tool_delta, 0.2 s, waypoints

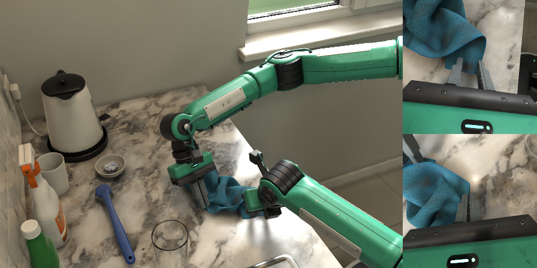R 2 770 665, 30 84 -44, -82 0 -57, 3. L 142 771 644, -11 90 42, 97 0 24, 27. Camera 1697, 0 63 78, 100 0 0

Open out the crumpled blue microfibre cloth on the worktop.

R497499504500500500497 L499500504500499500496
